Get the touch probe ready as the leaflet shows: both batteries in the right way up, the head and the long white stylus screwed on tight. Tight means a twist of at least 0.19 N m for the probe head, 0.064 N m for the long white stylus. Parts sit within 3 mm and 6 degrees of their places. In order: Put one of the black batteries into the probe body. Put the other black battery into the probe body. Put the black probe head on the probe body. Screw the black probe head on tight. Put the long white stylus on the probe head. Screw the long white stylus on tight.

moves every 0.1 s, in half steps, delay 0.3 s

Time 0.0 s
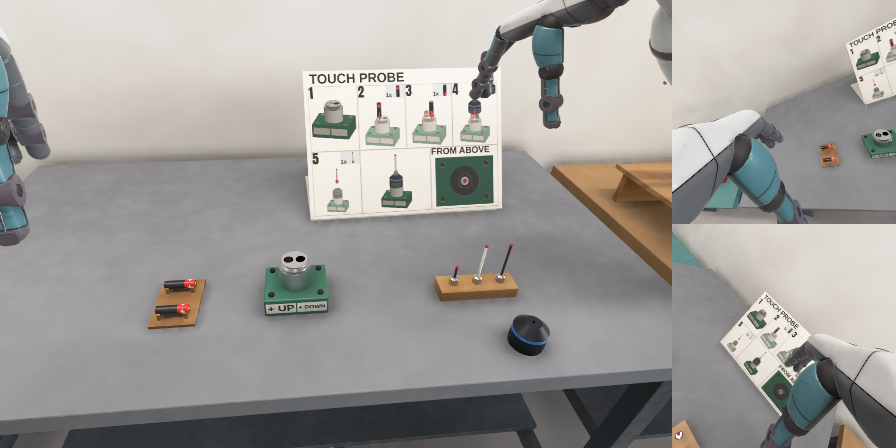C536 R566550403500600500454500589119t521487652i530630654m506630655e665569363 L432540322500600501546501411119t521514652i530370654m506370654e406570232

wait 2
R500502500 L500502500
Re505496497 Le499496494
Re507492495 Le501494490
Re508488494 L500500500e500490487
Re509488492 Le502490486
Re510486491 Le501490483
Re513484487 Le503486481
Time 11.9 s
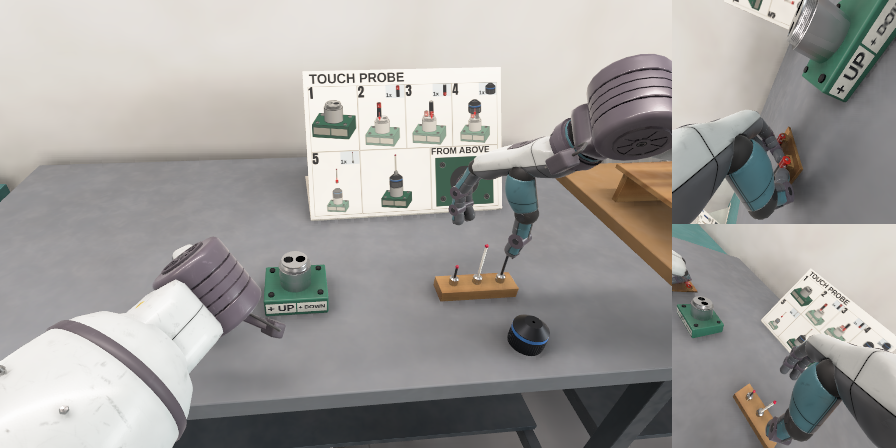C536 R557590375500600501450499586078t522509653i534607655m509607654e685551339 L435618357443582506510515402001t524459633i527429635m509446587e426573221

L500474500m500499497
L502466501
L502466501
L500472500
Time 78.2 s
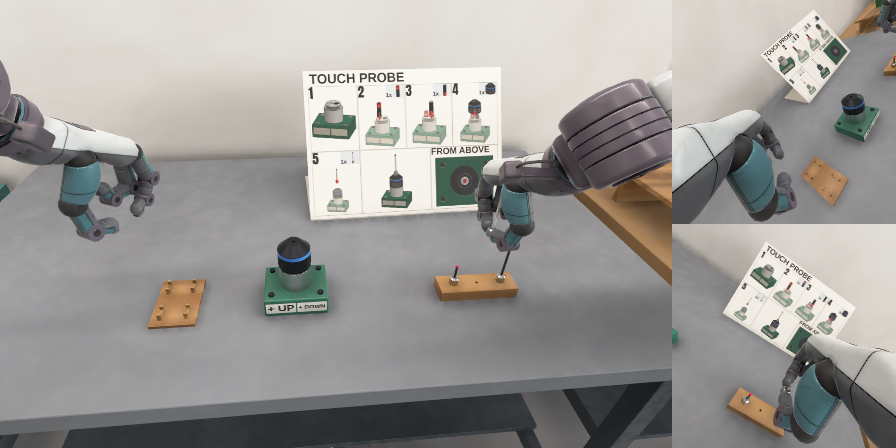C536 R558591373500600505490495599002t524541633i527571635m509555581e669497354 L425581362500600500466500406013t524465633i526418636m509445593e415541228

R467498499500490500500t500506498i501494497m500500499
R440494497501478498500t500507498i501493497e456486515
R417492496501470498500m500501498e442482519
R397492495501464498500e430484522
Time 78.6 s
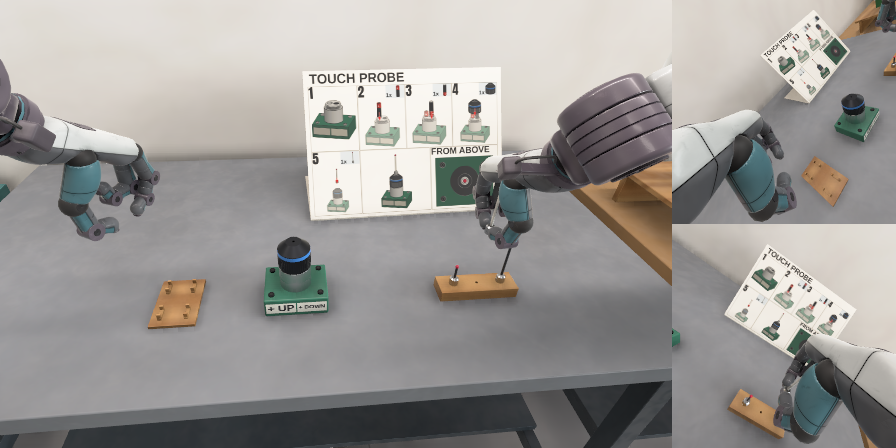C536 R557591373500600505488495599002t524541633i527571635m509555581e668497354 L425580362500600500466500406013t524465633i526418636m509445593e415541228

R387492495502460501500e428488521
R385488495502458501500e423484517
R387492492502458501500e425490515
R382484495502458501500e424486513
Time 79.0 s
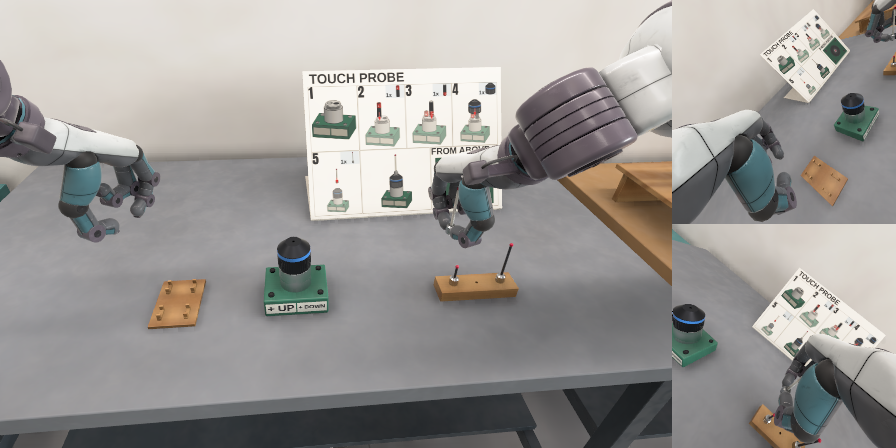C536 R539590372500600506467495594001t524542633i527571635m509556579e657495358 L425581362500600500466500406013t524465633i526418636m509445593e415541228

R384494492502458501500e423494511
R386488496502458501500e424490507
R392486496503460503500e429490504
R403490495500464503500e433494502
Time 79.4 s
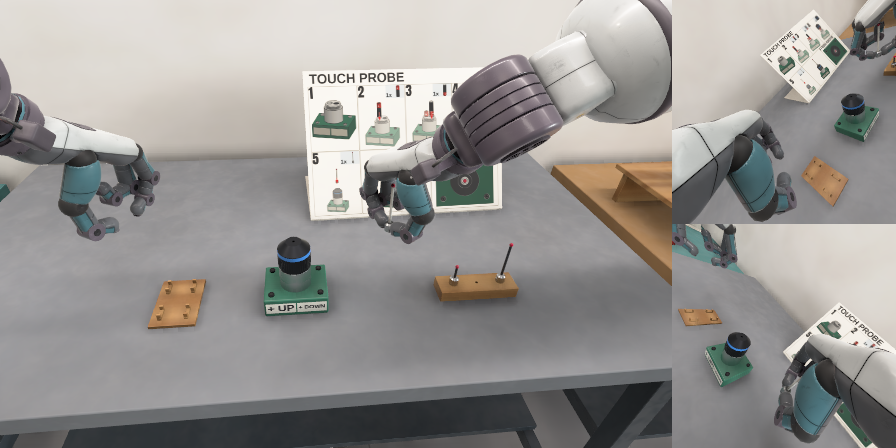C536 R516588371499600506441494581001t524542633i527571635m509556579e640491361 L425581362500600500466500406013t524465633i526418636m509445593e415541228

R413488495500468503500e440494500
R427498497500474503500e448500501
R439502498502478504500
R459512499502484501500
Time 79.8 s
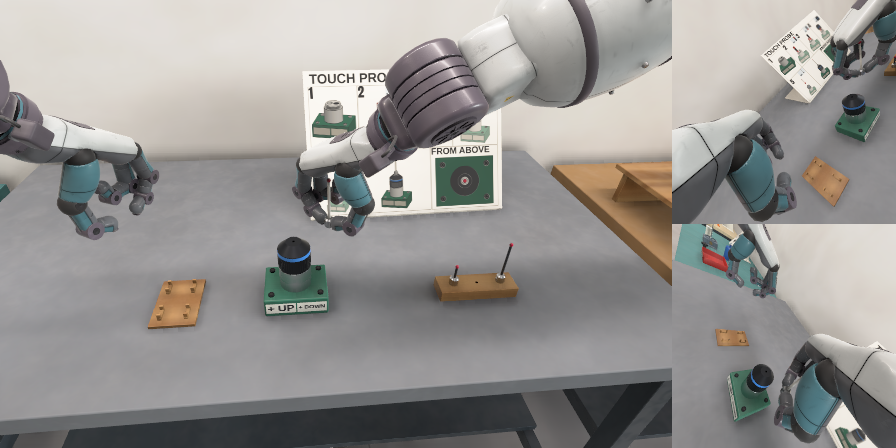C536 R494585370497600507422494562001t524542633i527571635m509556579e624489362 L425580362500600500466501406013t524465633i526418636m509445593e415540228

R476518501502490501500
R492520501
R499518502
R500506500
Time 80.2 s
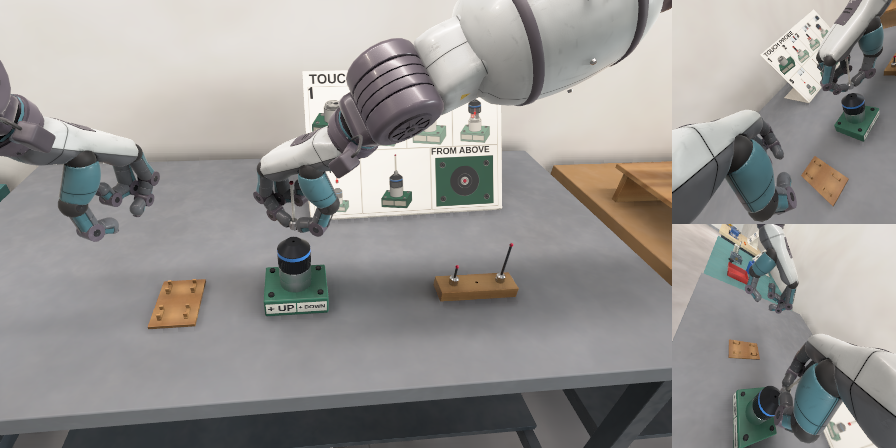C536 R483587369496600507414493550001t524542633i527571635m509556579e614489362 L425581362500600500466500406013t524465633i526418636m509445593e415541228

hold
hold
hold
R500502500
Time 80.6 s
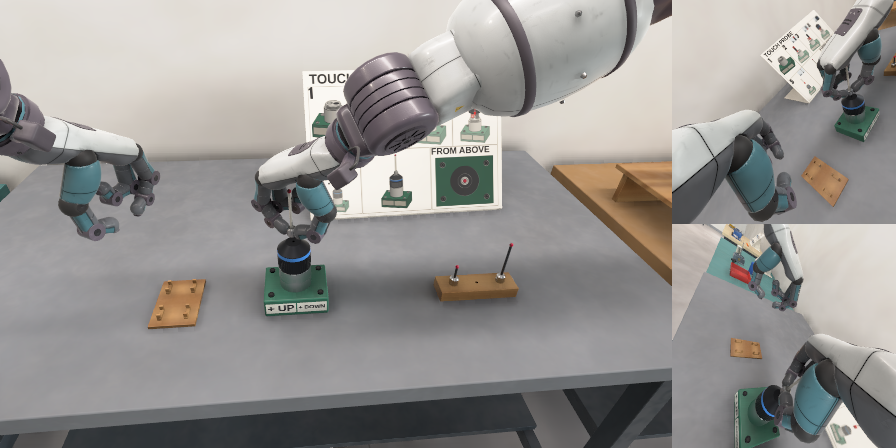C536 R482589369495600507413492549001t524542633i527571635m509556579e613491363 L425581362500600500466500406013t524465633i526418636m509445593e415541228

R500502500497500500500
R500504500496500499500
R502504501494500498500t502507497
R500506500
R500504500
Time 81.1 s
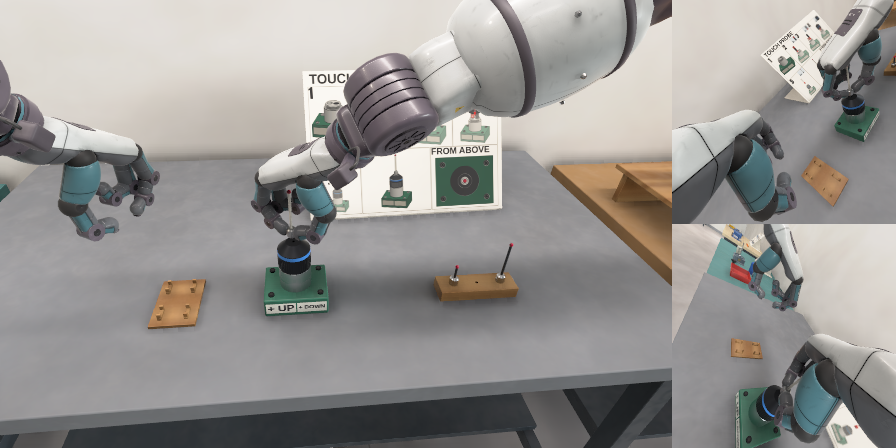C536 R482590369495600506413493549001t524542633i527571635m509556579e613492363 L425581362500600500466500406013t524465633i526418636m509445593e415541228

R500506500
R502506501
R502506501
R500504500500502500500
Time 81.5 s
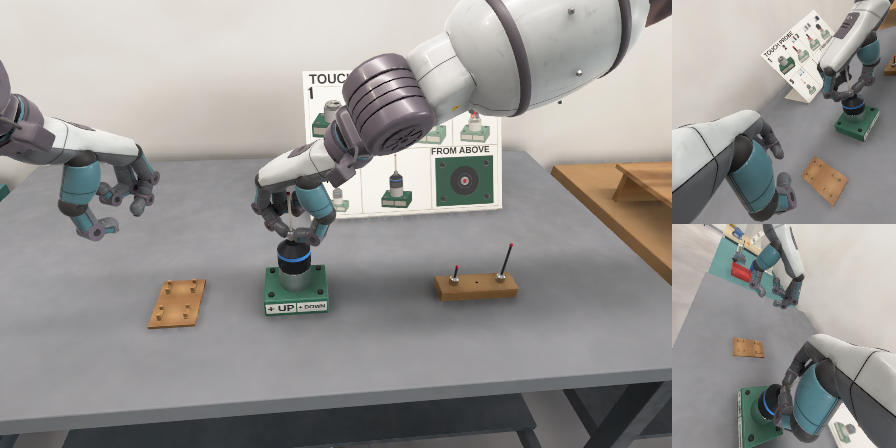C536 R482591369496600504413495549001t524542633i527571635m509556579e613491363 L425581362500600500466500406013t524465633i526418636m509445593e415541228

R500504500498514499500
R500504500498530499500
R500504500500548500500e473508498
R501502498500562500500
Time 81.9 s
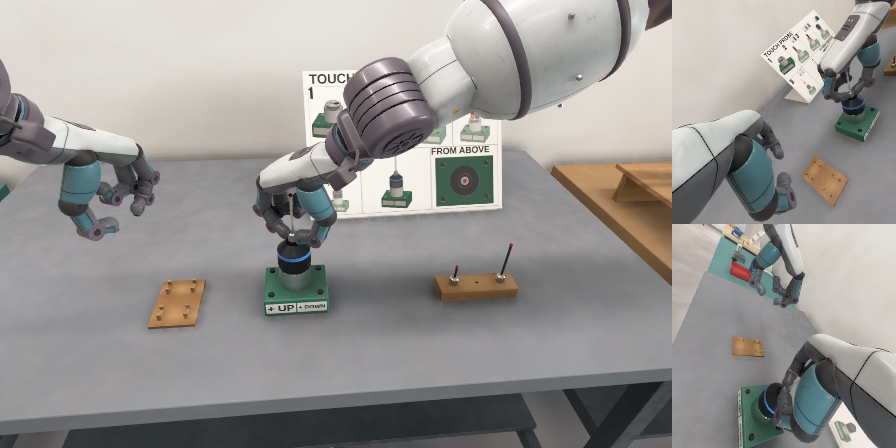C536 R482592369496600504414494551001t524542633i527570635m509556579e613492363 L425580362500600500466500406013t524465633i526418636m509445593e415541228

R501502498501576498500
R501504498501584498500
R500502497501580498500
R500502497501570498500e425506484
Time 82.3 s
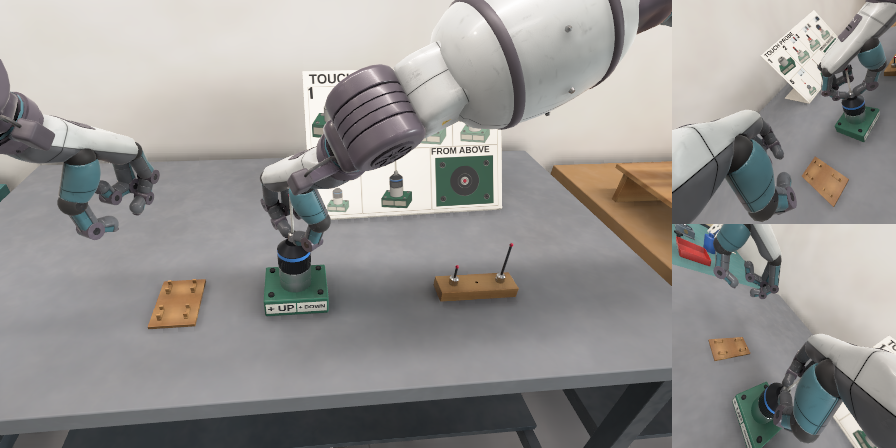C536 R483592369497600504437495578001t525542633i527570635m509556579e608494362 L425580362500600500466500406013t524465633i526418636m509445593e415541228

R500502497501552498500
R500502497501536498500
R501500498500518497500
R500496500
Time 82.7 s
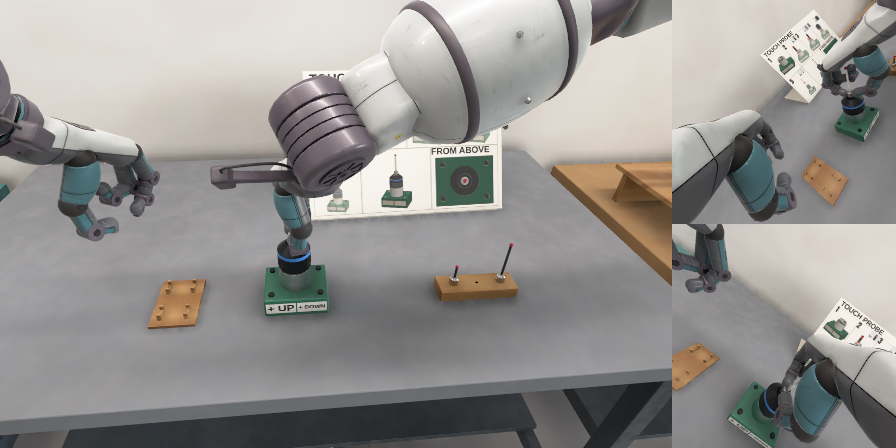C536 R483592369500600505485495599001t524542633i527570635m509556579e595496361 L425580362500600500466500406013t524465633i526418636m509445593e415541228

R500494500
R500492500
hold
hold
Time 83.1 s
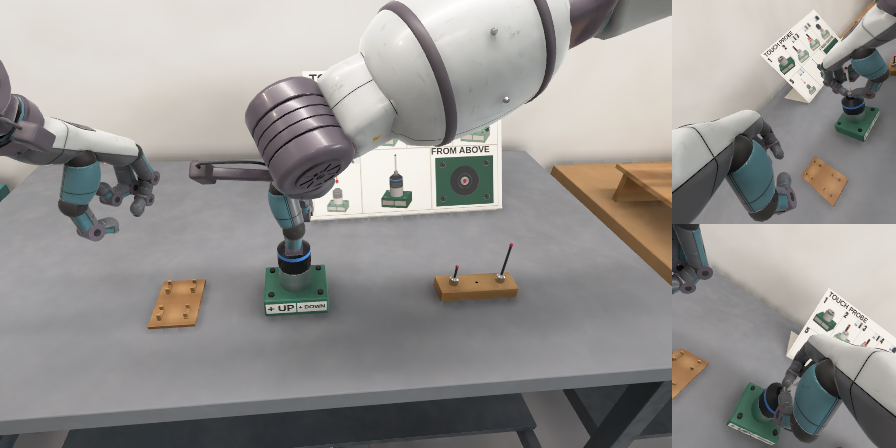C536 R483592369501600505496495600001t524542633i527570635m509556579e590497359 L425581362500600500466500406013t524465633i526418636m509445593e415541228

hold
R501500498t501503498i501497498
R501506498500500503500t500501500i500500499
R501506498500496503500t500499500i500501500
R501504498499492502500t500499500
R501504498498482499500t500498500i500501500
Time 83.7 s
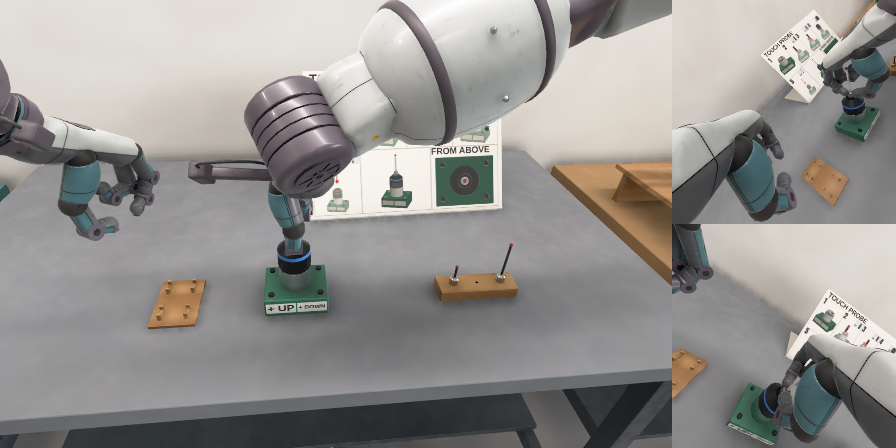C536 R483591369501600505496495600001t524542633i527570636m509556579e590497359 L425580362500600500466500406013t524465633i526418636m509445593e415541228

R500504500500468500500i500501500
R500502503500452500500t500495500i499505500m500500501
R500500503499438502500i499508499m500499506
R500498503499424502500t500497500m500498509
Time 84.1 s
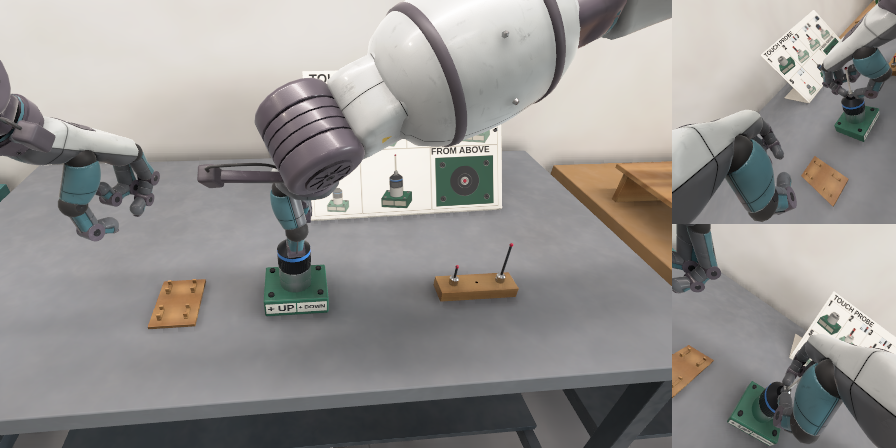C536 R483592368500600505487495599004t524540633i527573636m509556579e592497360 L425581362500600500466500406013t524465633i526418636m509445593e415541228

R500498503499416502500t500501500i500503500m500498509e578490510
R499500504499420502500t500501500m500500507e565486507
R497498503497430503500m500500505e549486504
R499502502497448503500i500499500e531492503
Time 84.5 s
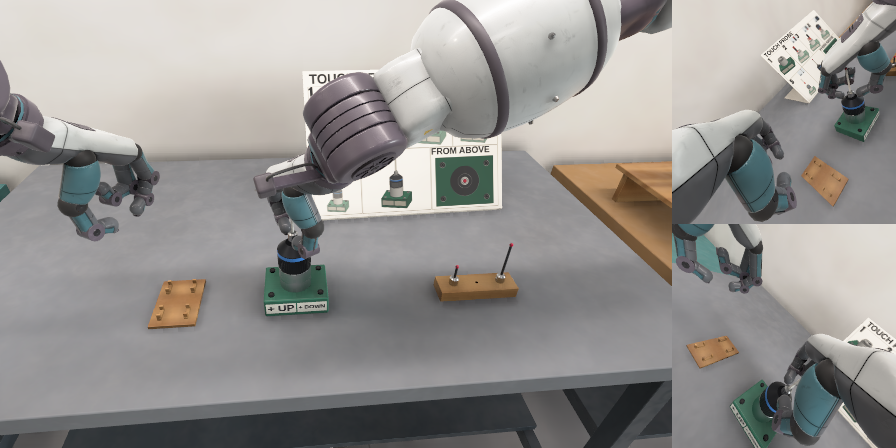C536 R483592369499600505444495583011t524536633i526580635m509554586e603496362 L425581362500600500466500406013t524465633i526418636m509445593e415541228

R496494502497464503500m500500502
R499496502499482502500
R499498502499494502500
hold
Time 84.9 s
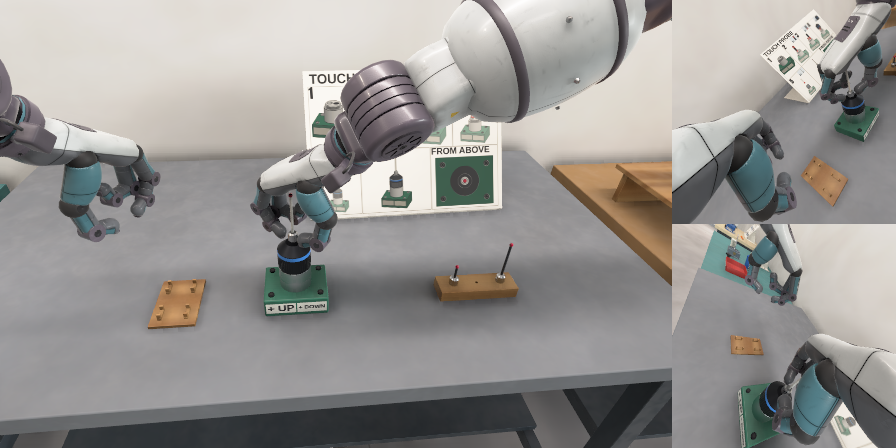C536 R482592369497600504414495551010t524537633i526580635m509554592e612493363 L425581362500600500466500406013t524465633i526418636m509445593e415542228

hold
R500500500t500503500i500497500
Rt500504500i500495500
Rt500504500
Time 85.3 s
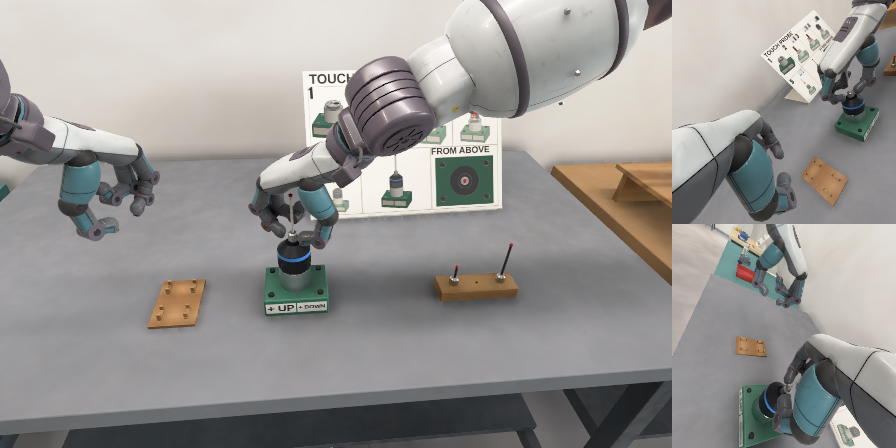C536 R482592369496600503412495546009t524537633i526579635m509554593e613492363 L425581362500600500466500406013t524465633i526418636m509445593e415541228

Rt500503500i501495500
Rt500498500i501495500
Ri501495500
Rt500499500i500499500
Rt501508497i501494496m500500498
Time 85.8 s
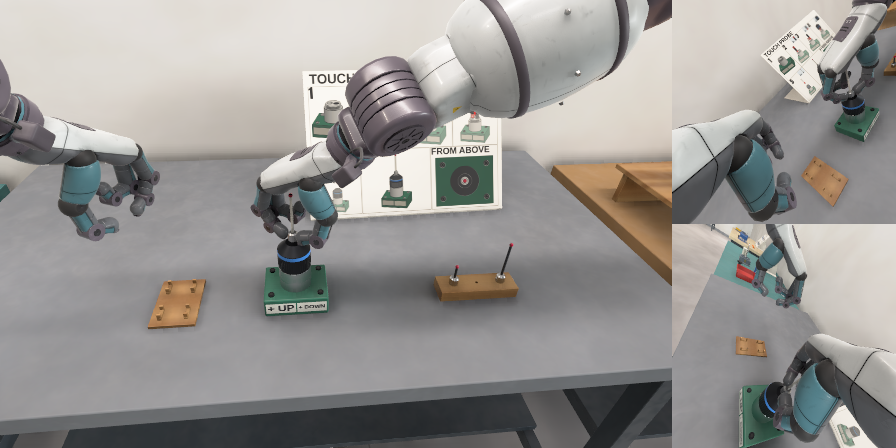C536 R482592369496600503412495547004t524540633i527574635m509554593e613492363 L425581362500600500466500406013t524465633i526418636m509445593e415541228

Rt502514494i502489493m500499496
Rt501511496i501491495
R501498498500510500500t501511496i502490496m500500496
R501498498500526500500i502490495m500500496
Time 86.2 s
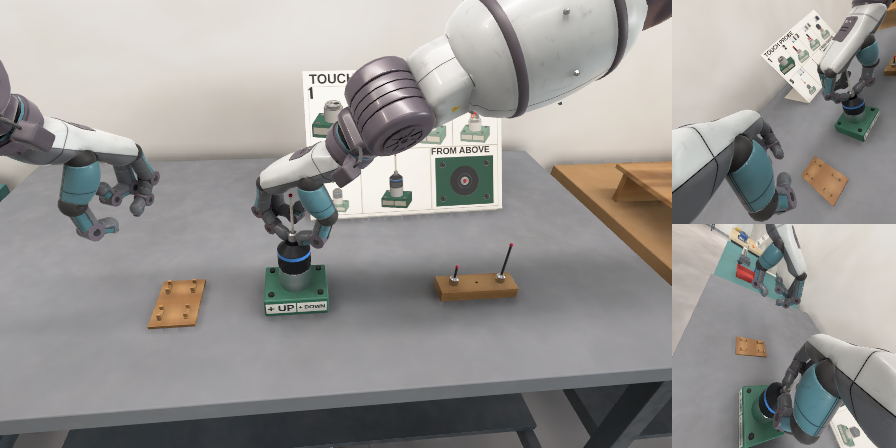C536 R482592369496600503412495547003t524540633i527571635m509554593e613492363 L425581362500600500466500406013t524465633i526418636m509445593e415541228

R501500498500550500500i502489495m500500496
R503500497500570500500t502513494i502488493m500500496
R503500497500590500500t503515493i503486492m500500496e435510493
R501500496501604498500t503516492i503484491m500500496e405506486
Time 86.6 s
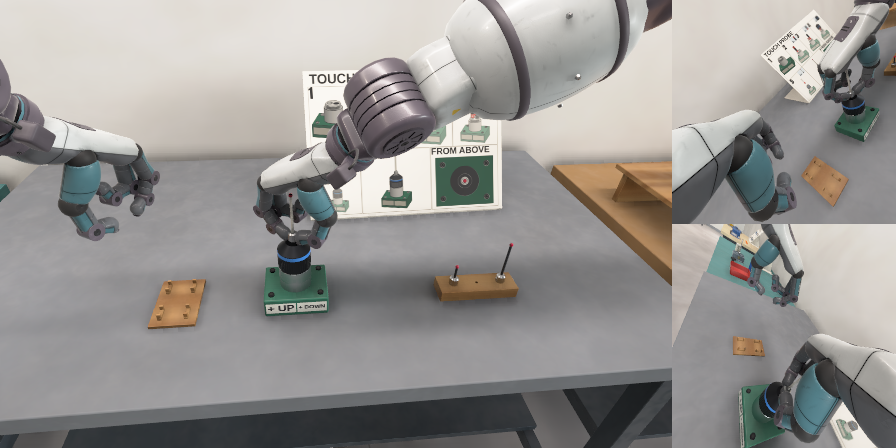C536 R483592369496600503416495553000t524542633i528570635m509554587e613493363 L425581362500600500466500406013t524465633i526418636m509445593e415541228

R501500496501614498500t503517491i502483490m500500496e386510478
R499500494501618496500m500501497
R499498494501618496500t505518491i500483490
R498500493501618496500t506519491m500502499
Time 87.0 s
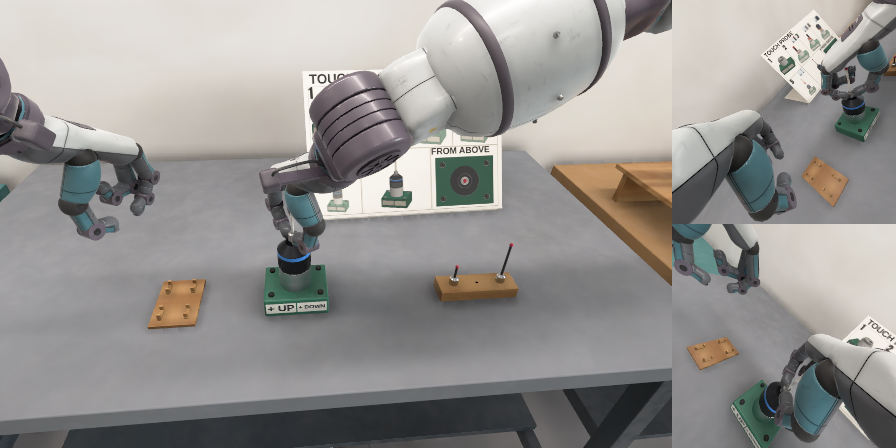C536 R483592369497600503460496591000t523543633i531569635m509554582e602496362 L425580363500600500466501406013t524465633i526418636m509445593e415541228

R498500493501616496500
R498500493499616494500e392512454
R498500493499616494500e393482447
R495498493501618496500e407490449
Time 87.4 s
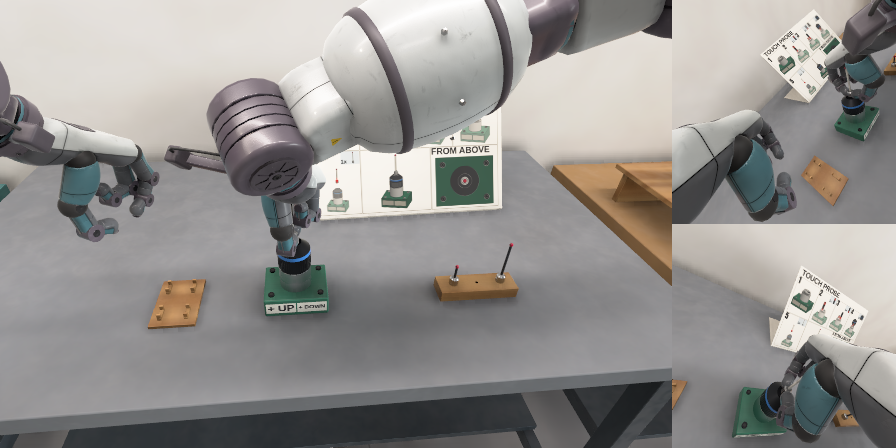C536 R483592368500600503540497592000t521543632i527569635m509555579e580502357 L425581362500600500466500406013t524465633i526418636m509445593e415541228

R493498496500618497500e434530463
R493498496498618499500e461566478
R494500498498616499500e477570486
R493500499498616499500e494554495
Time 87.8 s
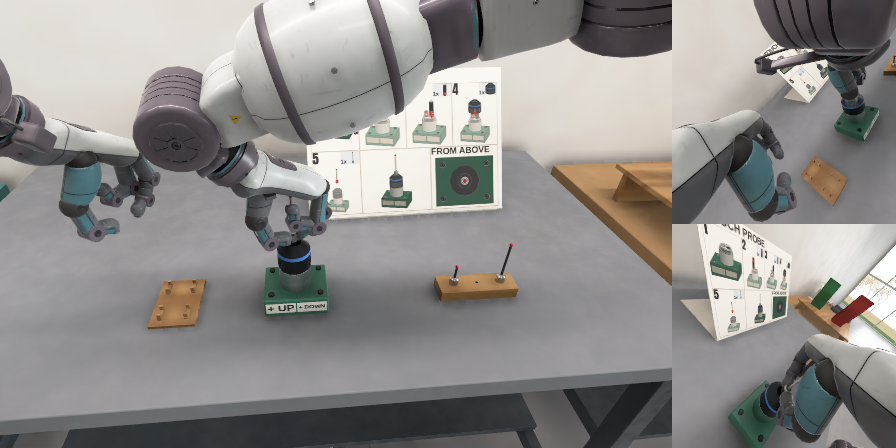C536 R483592367504600502594496533000t522543632i527570635m509556579e561503348 L425581362500600500466500406013t524465633i526418636m509445593e415541228

R494500501500616500500e513540506
R494500501499616502500e539532522
R495500503499616502500e566522537
R495500503499618502500
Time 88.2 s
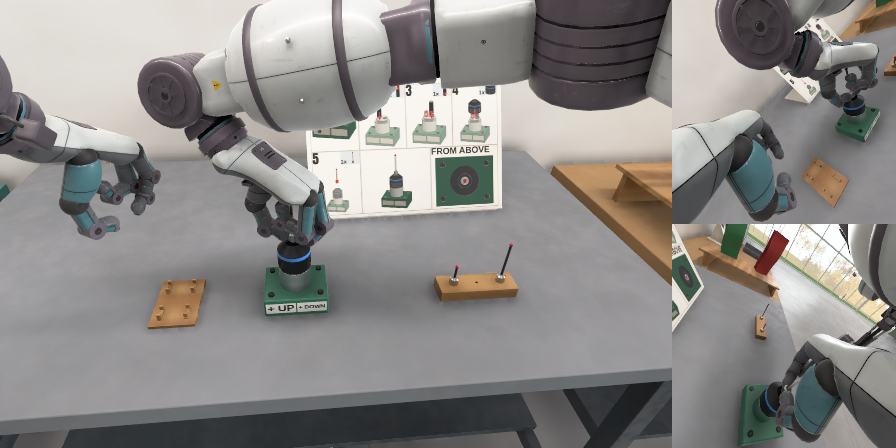C536 R482592367504600498588496453000t522544633i527570635m509556579e556515345 L425580363500600500466500406013t524465633i526418636m509445593e415541228

R496500505497618503500
R498500506497616503500
R498500506497616503500
R501500506499618504500e650480542
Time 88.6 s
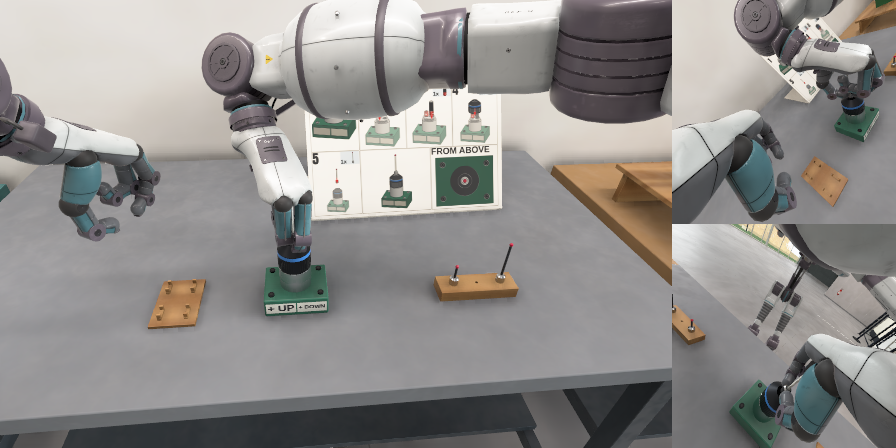C536 R481592367502600497525497403000t523543633i527570635m509556579e568520352 L425581362500600500466500406013t524465633i526418636m509445593e415541228

R501498506501610506500
R502498504501596506500
R500498503498576506500
R500498503499556504500
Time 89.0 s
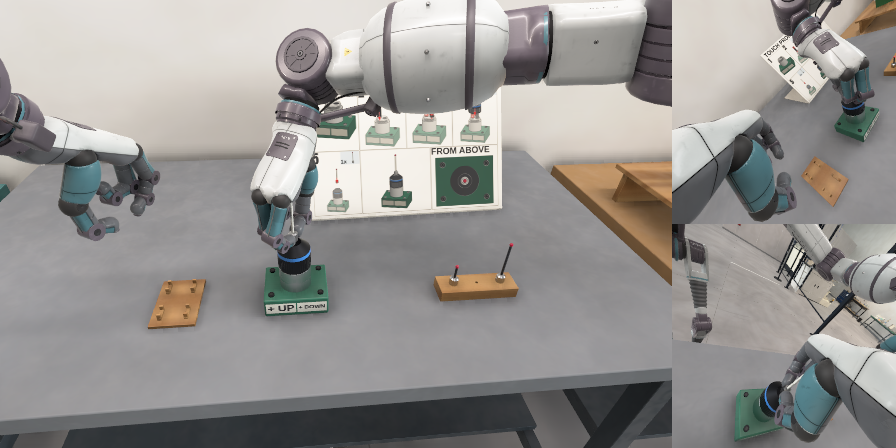C536 R481592368500600497446497416000t523543633i527570635m509556579e595519362 L425580362500600500466500406013t524465633i526418636m509445593e415541228

R499498502499534504500
R499498502500514503500
hold
hold
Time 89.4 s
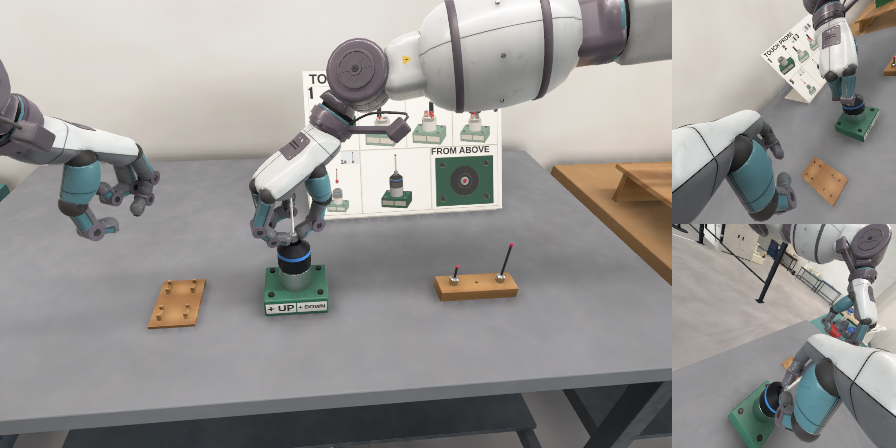C536 R481592369497600498410496458000t523543633i527570635m509556579e611510364 L425581362500600500466500406013t524465633i526418636m509445593e415541228

Rt504514493i503486492
Rt501505498i501495498
R499500502500496500500t500499500i499500500
R500500500500490500500i499501500
R500502500501476498500t500500499
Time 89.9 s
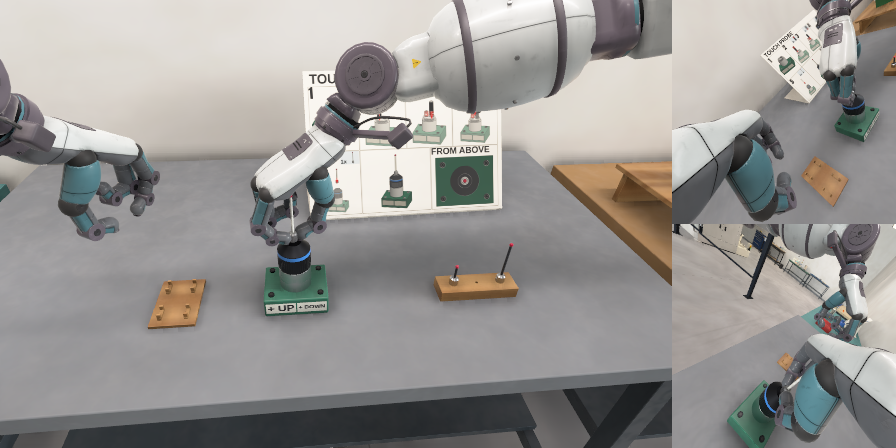C536 R481592369495600498407495464000t523543633i527570636m509556579e613508364 L425581362500600500466500406013t524465633i526418636m509445593e415541228

R497502500501460498500t500500499i500501499
R496502499500440500500t500498499i500502499
R497502497498420499500t500494500i499508499m500499504
R498502496500402497500t501494500i499509499m500500507
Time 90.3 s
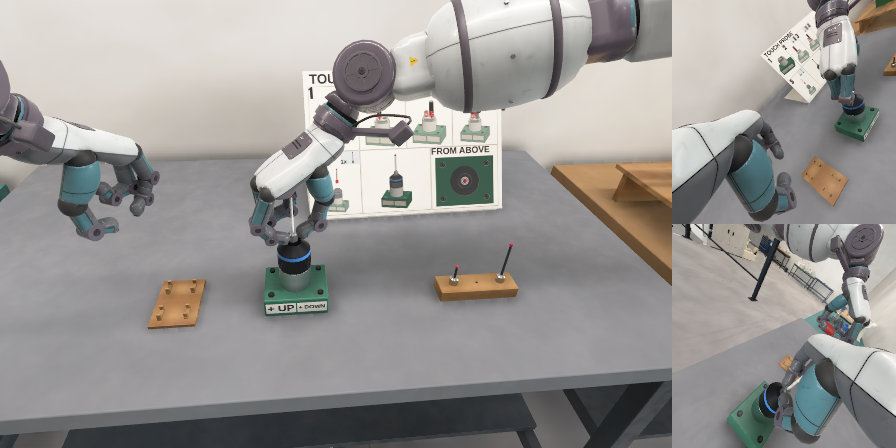C536 R481592369495600498410495457003t523541633i527572636m509556579e612510364 L425580362500600500466500406013t524465633i526418636m509445593e415541228

R497502495500390497500t501497501i499506500m500500507
R497500495500384497500t501501500i500501500m500500508
R499502492500382497500t500502500m500499506
R499500492503382497500m500499505
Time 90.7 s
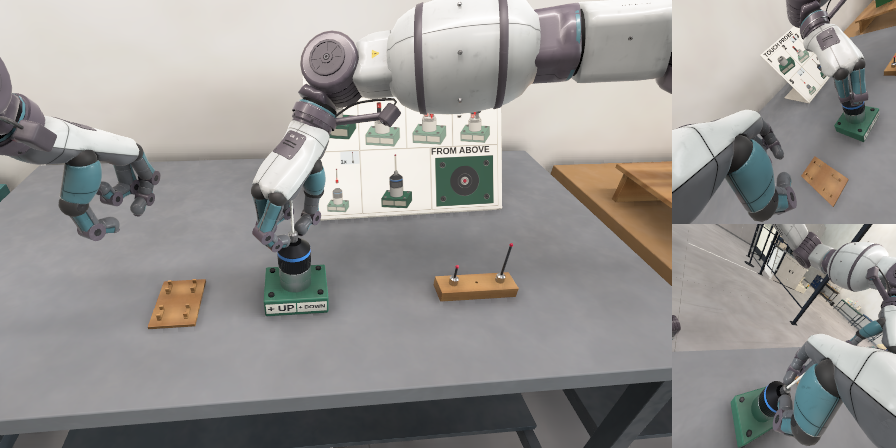C536 R481592369496600497444495417011t523536633i526579635m509555582e598519362 L425581362500600500466500406013t524465633i526418636m509445593e415541228

R501500493504382495500m500500503
R502496494504382495500m500500502
R504498495504382495500e427468460
R503500497504382495500e454458474
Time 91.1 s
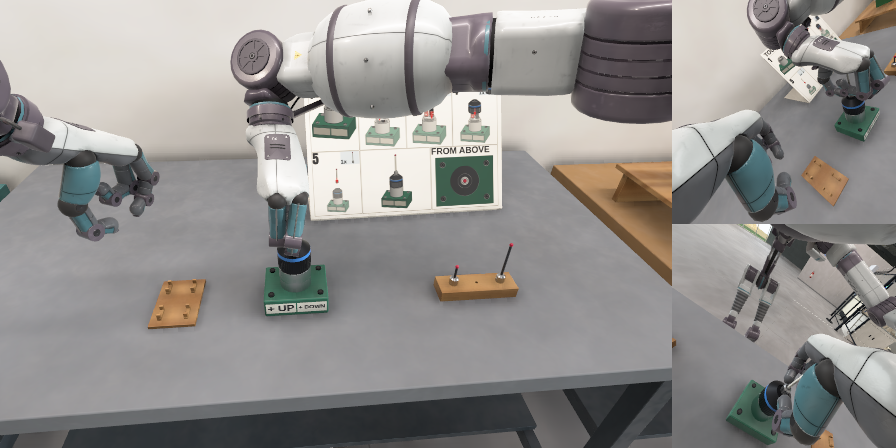C536 R481593368498600495521495402010t524537633i526580635m509554591e571521353 L425581362500600500466500406013t524465633i526418636m509445593e415541228

R504498498504382495500e479456488
R504498498503382497500e498438499
R506496499503382497500e510406501
R507500501503382497500e523406506
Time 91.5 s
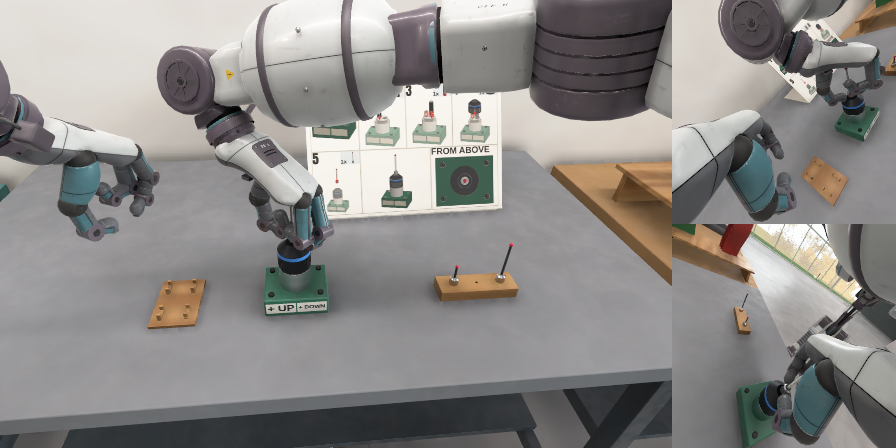C536 R481592367502600497586497449010t524537633i526580635m509554593e556516346 L425581362500600500466500406013t524465633i526418636m509445593e415541228

R507498501501384498500e543418515
R506498502500384500500e565442528
R505500504502384501500e577450533
R505502504502384501500e592466540
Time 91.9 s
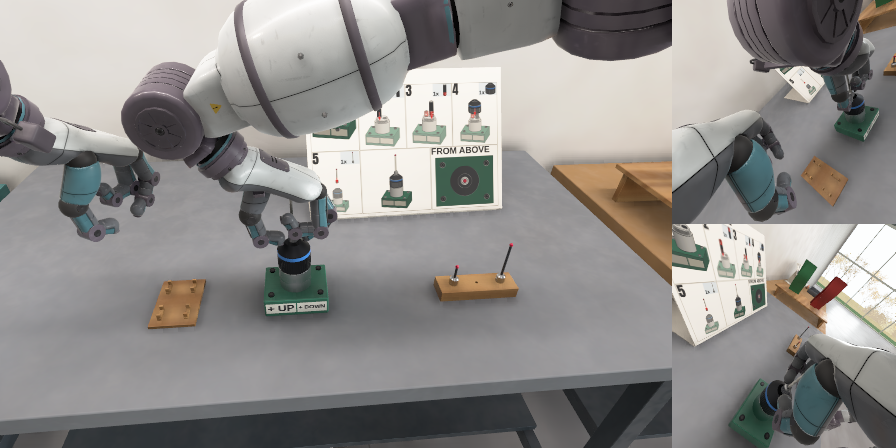C536 R482592367504600501596496529010t524537633i526580635m509554593e558501346 L425581362500600500466500406013t524465633i526418636m509445593e415541228

R502498504500384500500e615496549
R502500504499384502500e628508549
R502498507499384504500
R502500504499382504500
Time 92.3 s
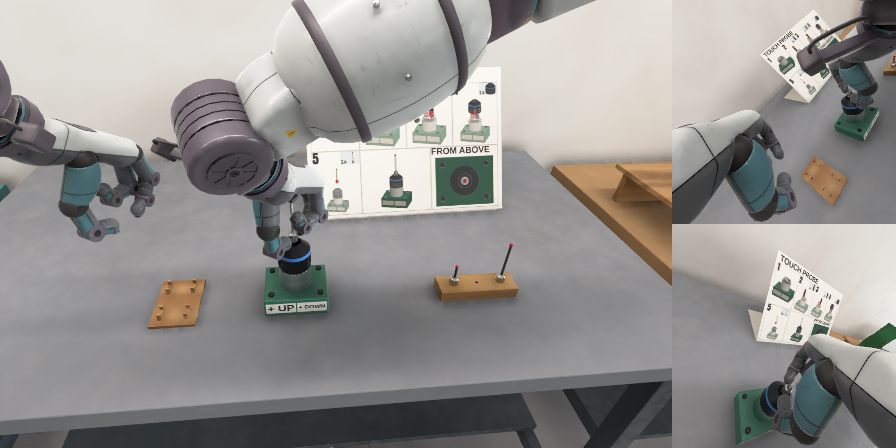C536 R483592368503600504544495590010t524537633i526580635m509554593e572490352 L425581362500600500466500406013t524465633i526418636m509445593e415541228

R502502501497384503500
R500500503497398503500e594492516
R499498504499414504500e565486507
R497498503499434504500
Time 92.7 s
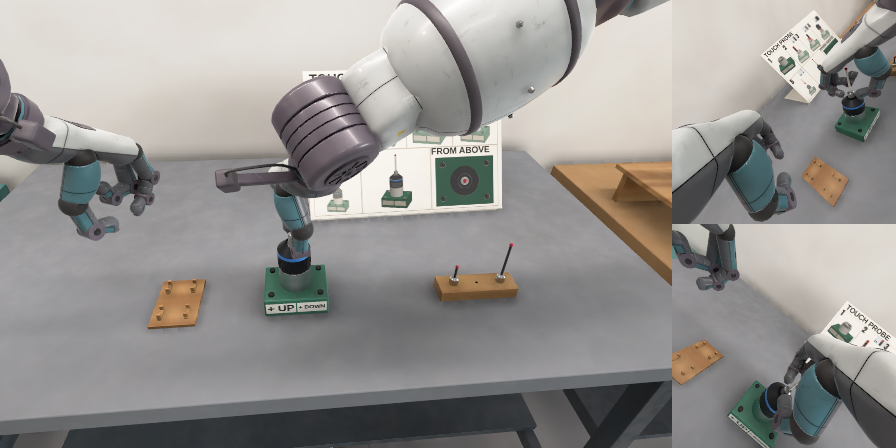C536 R483592369500600505465496593010t524537633i526580635m509554593e596490360 L425581362500600500466500406013t524465633i526418636m509445593e415541228

R496496502497454503500
R499500502497476503500
hold
hold
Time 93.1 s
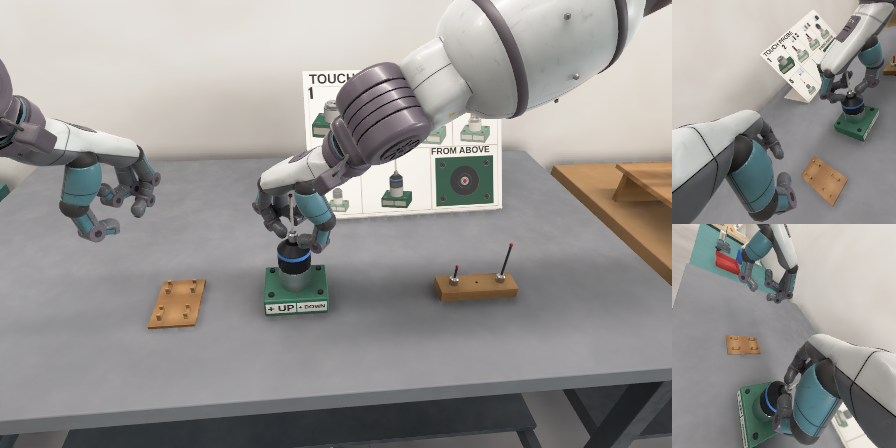C536 R482592369497600504417496555010t524537633i526580635m509554593e609487361 L425581362500600500466500406013t524465633i526418636m509445593e415541228

hold
Rt500501500i500499500
Rt500504500i500496500
Ri500496500
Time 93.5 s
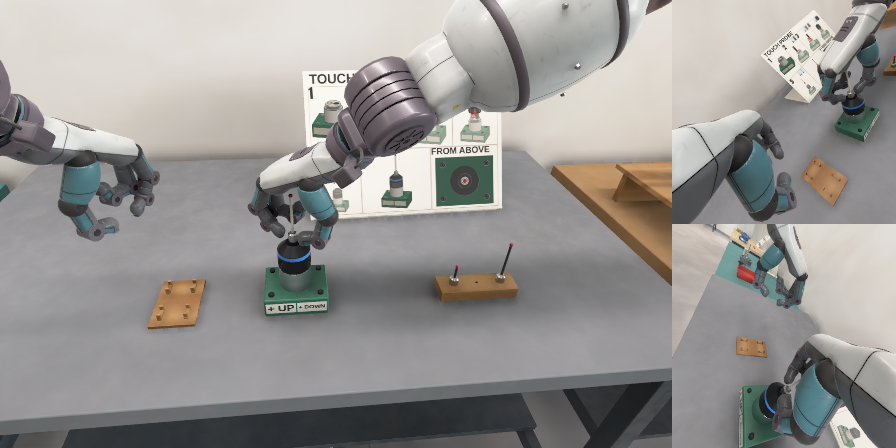C536 R482592369496600503411495546010t524537633i526580635m509554593e610486361 L425581362500600500466500406013t524465633i526418636m509445593e415541228

Rt500504500i500496500
Rt500498500i500495500
R500500500
Ri500495500
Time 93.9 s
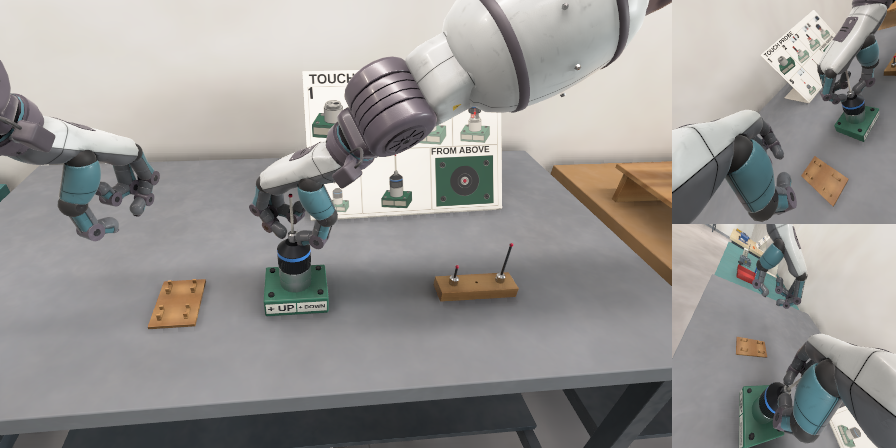C536 R482592369496600503411495546005t524540633i526576635m509554593e610486361 L425581362500600500466500406013t524465633i526418636m509445593e415541228

Ri500495500
Rt500501500i500499500
Rt501506498i501497497m500500498
Rt502513495i502491494m500500496
Rt502517493i503486492
R501498498500504500500t502514494m500500496
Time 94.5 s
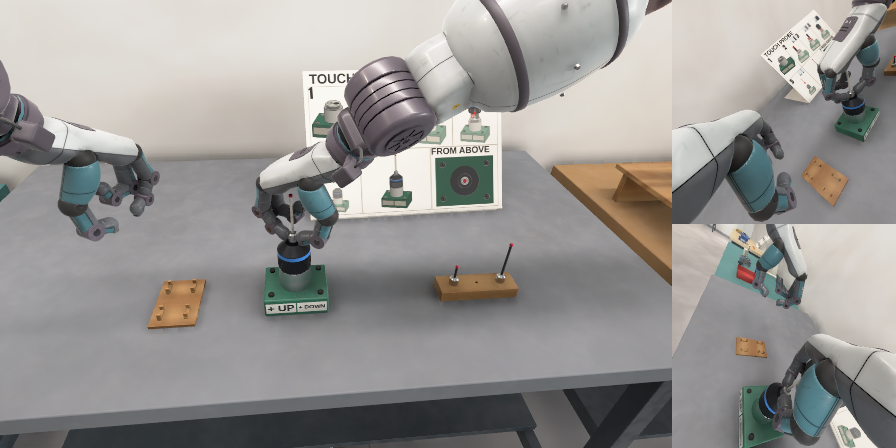C536 R482592369496600503411495546004t524538633i527570636m509554593e610486361 L425581362500600500466500406013t524465633i526418636m509445593e415541228

R501498498500518500500t502515494i503485492m500500496
R501500498500538500500t502516493i502483491m500500496
R501500498498560499500t502517492i503482490m500500496e472514500
R503500497498580499500m500500496e447510495
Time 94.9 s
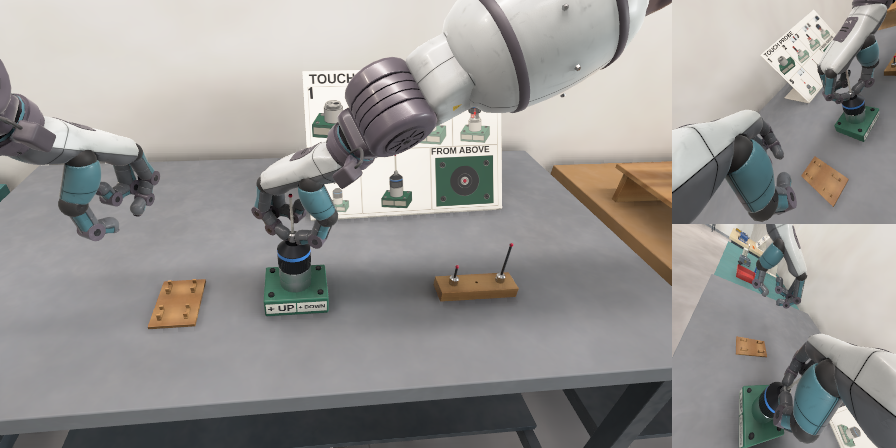C536 R482592369496600503412495547000t525542632i528570635m509554589e611487361 L425581362500600500466500406013t524465633i526418636m509445593e415541228

R501500496501598498500m500500496e421508489
R501500496501610498500m500500496e398512482
R499500494501616498500e384516476
R501500493500618497500t503518491m500501498e381526471
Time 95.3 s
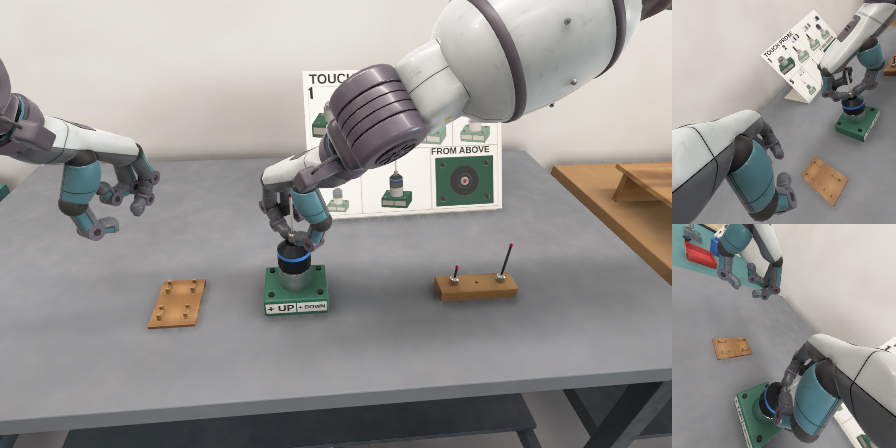C536 R483592369497600503436496577000t524542633i528570635m509555583e606489361 L425580362500600500466500406013t524465633i526418636m509445593e415541228

R498500493501618496500
R498500493501618496500
R497502495500618497500
R495502493498618496500e408542460
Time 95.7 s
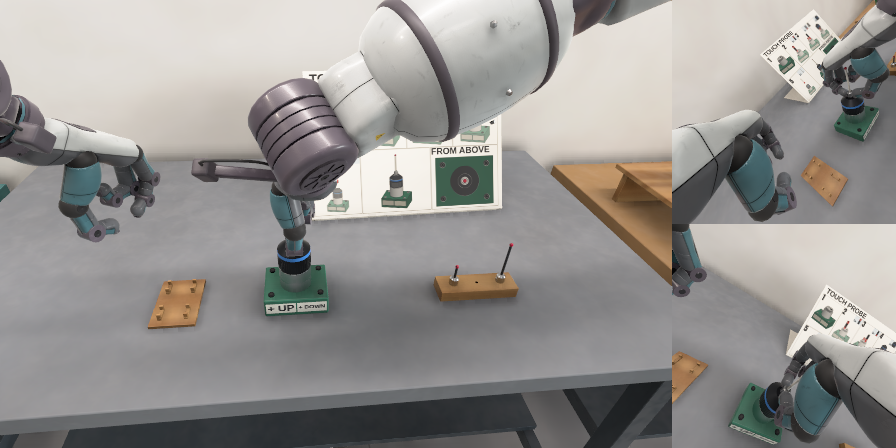C536 R483592368499600504510496599000t524542633i528570635m509555579e586493358 L425581362500600500466500406013t524465633i526418636m509445593e415542228

R494502495498616496500e414524457
R493502496500616497500e424518457
R493500496500618500500e451550472
R491500498500618500500e472570484
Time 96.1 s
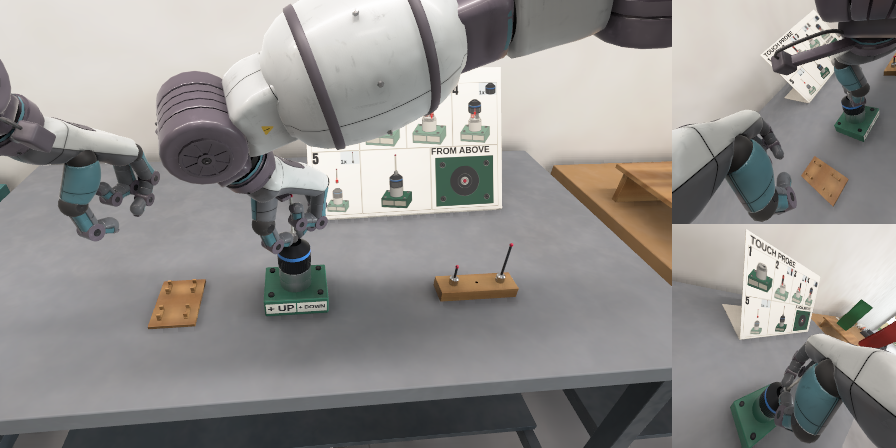C536 R483592367503600502580496560000t523542633i528570635m509556579e567502351 L425581362500600500466500406013t524465633i526418636m509445593e415541228

R494502501497618500500e486566491
R494502501497616500500e502550501
R493502502499616502500
R495502503499618502500
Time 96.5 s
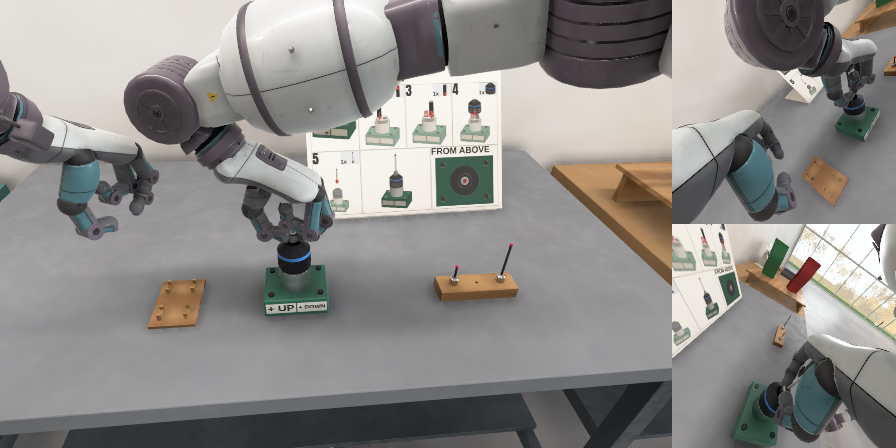C536 R482592367504600500598496482000t523543633i528570636m509556579e556511345 L425580362500600501466501406013t524465633i526418636m509445593e415541228

R493502505499618502500
R495502506499618502500
R498502506500618503500
R498502506499618504500
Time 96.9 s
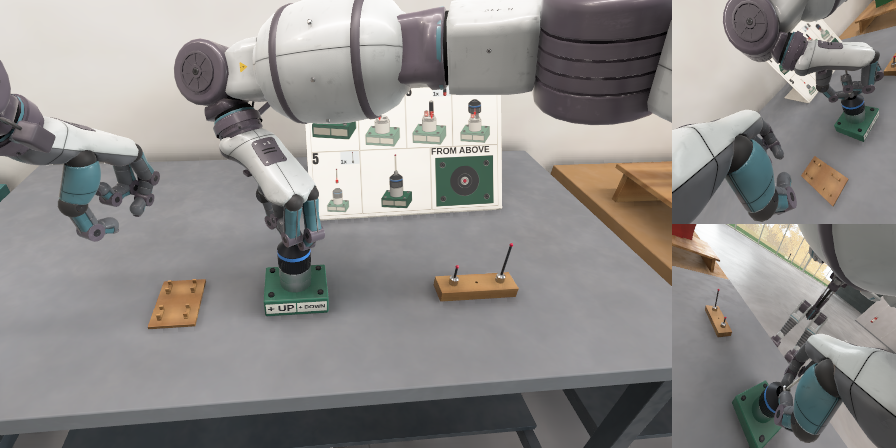C536 R482592367503600497554496416000t524543633i528570636m509556579e561519348 L425581362500600500466500406013t524465633i526418636m509445593e415541228

R499502507499618504500
R501502506499616504500
R502500504499604504500
R502500504499588504500
